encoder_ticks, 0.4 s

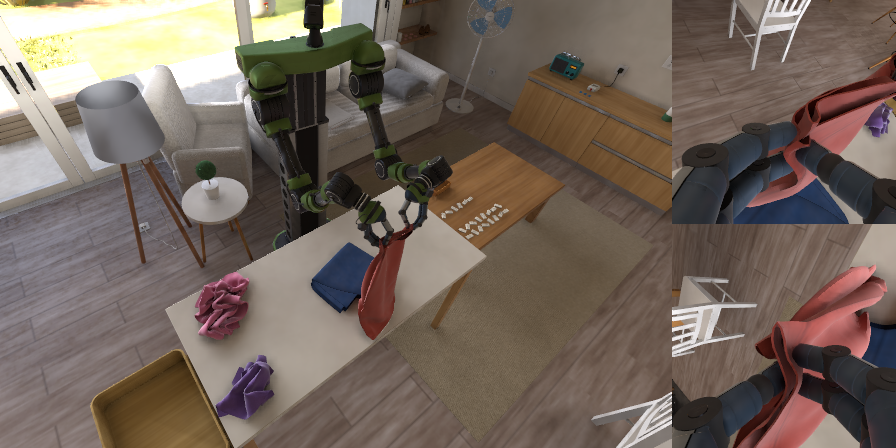R joints -2 40 103 31 -76 152, 748 -145 1234, 50 23 -83, -64 -55 -54, 0, tips 0 -2 144, 12 14 145, -12 14 146. L joints -2 37 96 69 -92 83, 722 0 1210, 61 -51 -61, -45 -85 27, 0, tips 0 16 143, 12 0 145, -12 2 145. Torso joints 656. Base. Camera 1282 -689 2140, -56 36 -75, 50 87 5
2029,2502,3223,2399,1186,3779,0,0,-2,144,12,14,145,-12,14,146,2023,2466,3136,2838,1006,2989,0,0,16,143,12,0,145,-12,2,145,656,0,0,2048

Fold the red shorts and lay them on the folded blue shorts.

2039,2462,3298,2406,1126,3803,0,0,25,124,12,-9,134,-12,-10,134,2014,2405,3227,2834,1001,3021,0,0,-13,127,12,21,132,-12,25,130,656,0,0,2048
